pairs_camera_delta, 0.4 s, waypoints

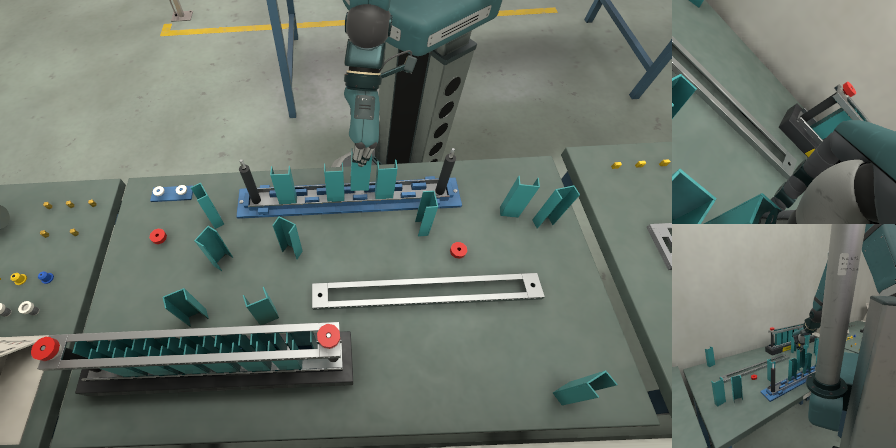R 50 -129 767, -7 49 87, -5 87 -50, 0, tips 15 40 124, 16 53 126, 7 44 64. Base. Camera 773, -4 -50 -86

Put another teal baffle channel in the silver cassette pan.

position x=+3 y=+11 z=+19 rotation rx=-0.2 ry=-0.1 rz=+0.1 thumb thumb_x=+0 thumb_y=+6 thumb_z=-2 index index_x=+1 index_y=-7 index_z=-2 middle middle_x=+0 middle_y=+0 middle_z=+0 | base forward=+0 left=+0 turn_left=-0.1
